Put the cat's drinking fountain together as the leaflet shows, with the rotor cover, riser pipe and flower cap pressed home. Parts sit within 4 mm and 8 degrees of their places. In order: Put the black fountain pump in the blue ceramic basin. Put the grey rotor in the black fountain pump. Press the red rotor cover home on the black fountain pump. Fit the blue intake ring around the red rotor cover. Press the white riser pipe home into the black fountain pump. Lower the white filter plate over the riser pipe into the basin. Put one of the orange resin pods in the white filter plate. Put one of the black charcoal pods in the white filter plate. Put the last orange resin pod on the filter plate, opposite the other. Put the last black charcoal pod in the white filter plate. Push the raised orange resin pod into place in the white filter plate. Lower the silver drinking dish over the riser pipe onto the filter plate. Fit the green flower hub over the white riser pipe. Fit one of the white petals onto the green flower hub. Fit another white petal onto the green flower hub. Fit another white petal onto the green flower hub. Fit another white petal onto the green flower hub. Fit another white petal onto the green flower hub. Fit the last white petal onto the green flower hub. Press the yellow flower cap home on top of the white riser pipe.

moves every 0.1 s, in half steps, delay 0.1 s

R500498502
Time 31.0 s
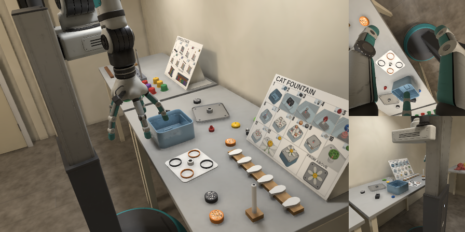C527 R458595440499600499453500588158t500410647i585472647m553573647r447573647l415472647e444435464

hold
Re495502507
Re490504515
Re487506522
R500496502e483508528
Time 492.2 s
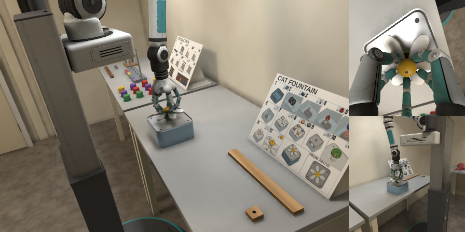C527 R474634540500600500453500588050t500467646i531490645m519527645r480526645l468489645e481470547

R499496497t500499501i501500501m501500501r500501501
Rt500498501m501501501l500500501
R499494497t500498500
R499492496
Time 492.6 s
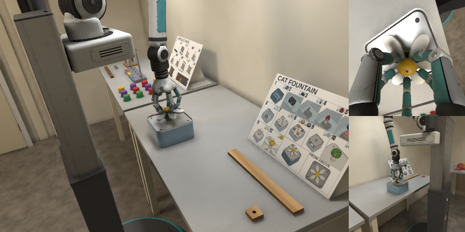C527 R474634540500600500453500588052t500467647i533489646m520528646r480528646l467489646e481470547

R499488497
R499482497
R499482497
R499484497
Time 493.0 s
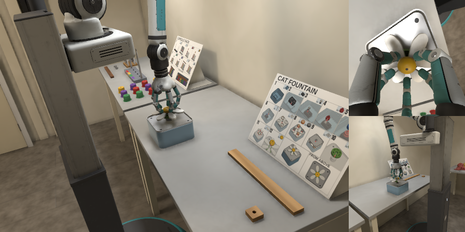C527 R474631540500600500453500588053t500465646i533489646m520528646r480528646l467489646e480466546

R499486497r500501500
R499490497
R499494496
hold
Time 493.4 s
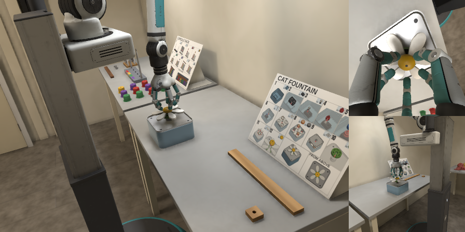C527 R473629540500600500453500588053t500465646i533489646m520528646r480528646l467489646e479464545

hold
hold
Rt500503500i497501500m498497500r502497500l503501500
Rt500507500i493502500m496495500r504494500l506502500
Rt500510500i490503500m494492500r506492500l509503500
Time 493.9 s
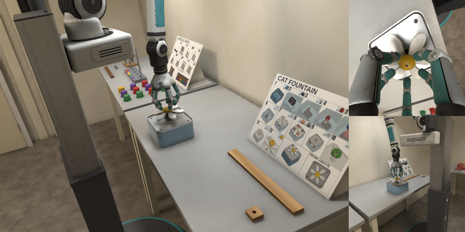C527 R474628540500600500453500588050t500467646i532490647m519527646r481527647l468490646e479464545

Rt500511500i489504500m494491500r506491500l511504500
Rt500511500i489504500m493490500r507490500l511504500
Rt500511500i489504500m493490500r507490500l511504500
Rt500508500i491503500r505492500l509503500
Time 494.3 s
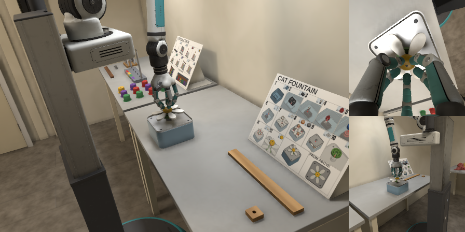C527 R474628540500600500453500588025t500480647i520494647m512517647r488517647l480494647e479464545

Rt500505497i492503496m495494496r505493496l508502496
Rt500501500i498501500m499499500r501498500l502500500
Rt500502500i498501500m499498500r502498500l503501500
Rt500503499i494502497m497495497r504495497l506502497
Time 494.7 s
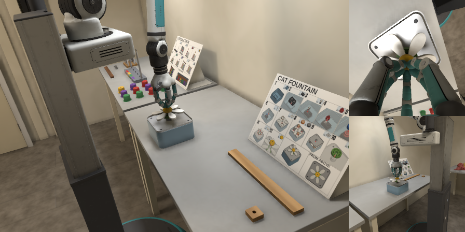C527 R474628540500600500453500588011t500487646i513496647m508511646r492511647l487496646e479464545

Rt500511494i484505490m490486490r510486490l516505490
Rt500501501i499500501m499499501r500499501l501500501
Rt500503498i494502497m497495497r504495497l506502497
Rt500510494i485505490m491488491r509488490l515505491
Rt500501499i498501499m499499499r501498499l502501499
Rt500499501i502500501m501501501r499501501l498500501
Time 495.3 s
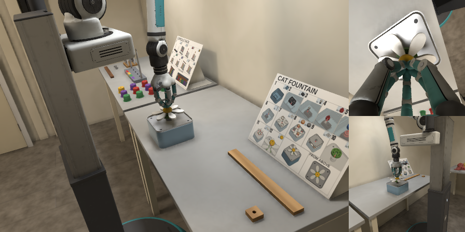C527 R474628540500600500453500588004t500489645i509497645m506508645r494508645l491497645e479464545

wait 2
Rm499499500
hold
R499500497
hold
R501500498
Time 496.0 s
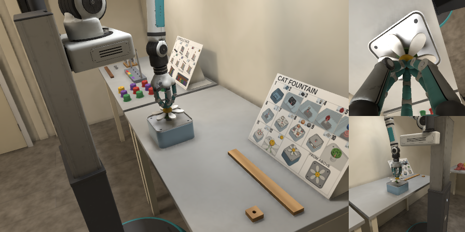C527 R473629540500600500453500588009t500487647i512496647m507510647r493510647l488496647e479464545

R501500498
R499502497
R499504497
R499506497
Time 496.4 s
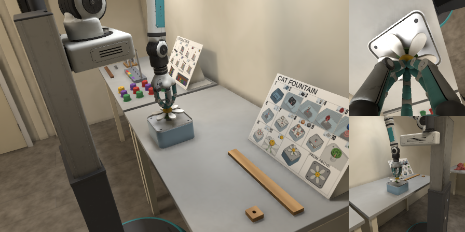C527 R474629540500600500453500588009t500487647i512496647m507510647r493510647l488496647e479465545

R499506497
R499506497
R499508497l501501500
R499512497r501500500
R501514498i499501500l502501500
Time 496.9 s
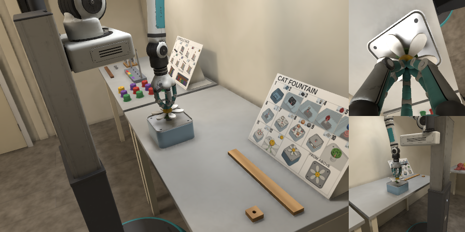C527 R474630540500600500453500588008t500487647i511496646m507510647r493509646l488496647e479466546

R501516498
R499518497
R499518497i498501499m499499499r501499499l502501499
Rt500504498i494502497m496495497r504495497l506502497
Rt500507496i490504494m494491494r507492494l511504494
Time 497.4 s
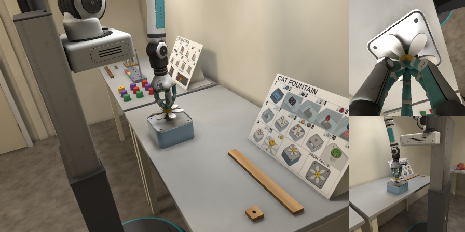C527 R473630540500600500453500588008t500488646i511496646m507509646r493509646l489496646e479466546

Rt500509495i488504493m493490493r508490493l512504493
Ri489504493m492490493r508490493l512504493
Rt500510495i489504493m492490493r507490493l512504493
Rm493490493l512504492
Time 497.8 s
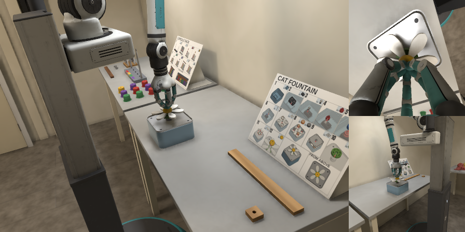C527 R474630540500600500453500588003t500489646i507497644m505507645r495507644l492497645e479466546

hold
R499520497l511504493
R499522497
R499524497
R499526497t500508496i491503494m494491494r506491494l510504494
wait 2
R501520498
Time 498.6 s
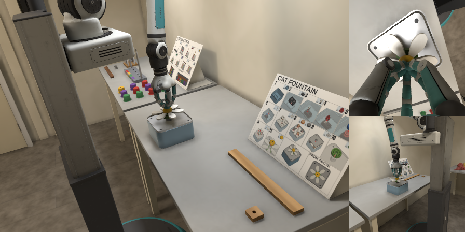C527 R474630540501600500453500588003t500489646i507497644m505507644r495507644l493497644e479466546

R501514498
R501508498
R501500498r506492494l509503494
R503494499i492503495
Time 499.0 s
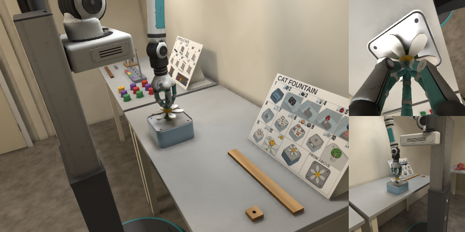C527 R474630540500600500453500588002t500489646i507497644m505507645r495507644l493497645e479466546

R501488496t500507496m494492495r505493495l508503495
R499490496t500499501i504499502m502502502r498503502l497499502
hold
hold
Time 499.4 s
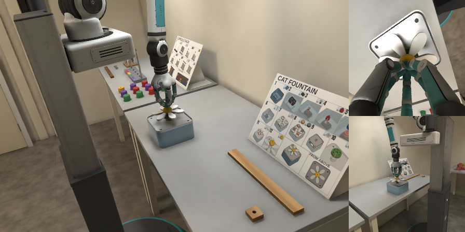C527 R474628540500600500453500588006t500488647i509497645m506508646r494508646l491497646e479464545

Ri501500501
hold
R499498502
R501500509
R501500515
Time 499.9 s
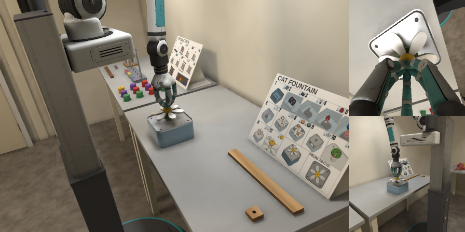C527 R474628541500600500453500588008t500487647i511496647m507509647r493509646l490496646e478464545

R503500518
R505500518
R504502514
R501504509
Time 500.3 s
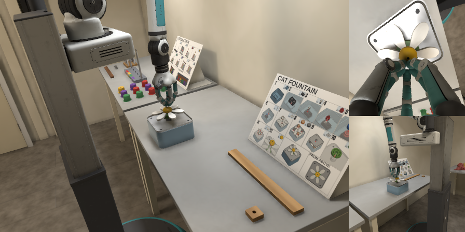C527 R475629545500600500453500588008t500487647i511496647m507509647r493509646l490496646e477464547

R500506506
R499506502
R499504497
hold
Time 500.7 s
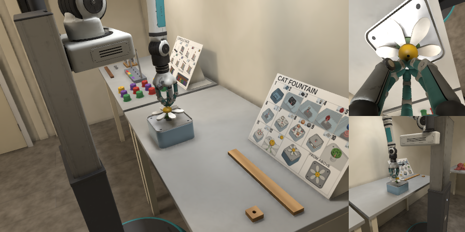C527 R475630547500600500453500588007t500488647i511497647m507509647r493510646l490497646e476465548

hold
R499504497t500501500
hold
R497506495
R497508495
hold
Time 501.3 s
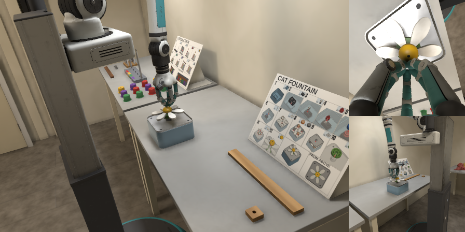C527 R475630547500600500453500588007t500490646i511498646m507510647r493510646l490497646e477466548

hold
Ri500498501
R497502497t500499501
R497498497t500498501
R497496495
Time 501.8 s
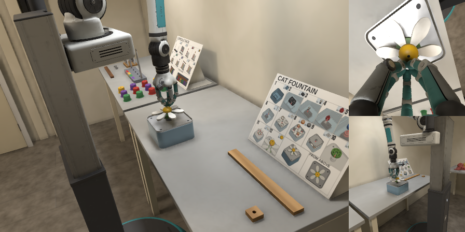C527 R475630547500600500453500588007t500489647i511497647m507510647r493510646l490497646e476466548

R499494496
R499494496i500500499
Rt500501499
hold
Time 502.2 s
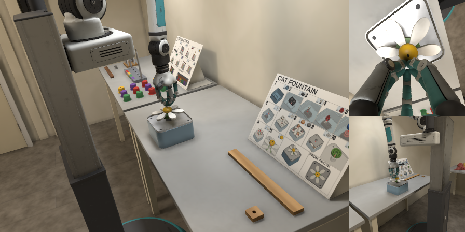C527 R475629546500600500453500588008t500487647i511496647m507509647r493510646l489496647e476465548

hold
R500482500t500499500i502500500m501501500r499501500l498499500
R504466501t500495500i505499500m503504500r497504500l494498500
R513464498t500492500i508497500m505507500r495507500l491497500
